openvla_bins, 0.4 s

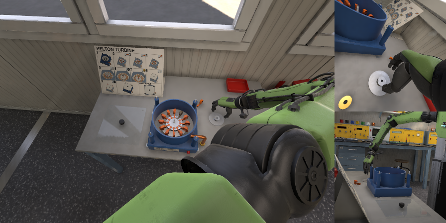R 301 7 820, 0 54 84, -74 -57 37, 58, tips 15 10 124, 24 83 126, 6 83 125, -10 40 66. Base. Head -37 57. Camera 771, 0 -54 -84

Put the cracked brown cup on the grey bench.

113 115 127 132 129 122 144 128 131 128 127 127 128 128 126 128 128 128 128 128 128 128 128 128
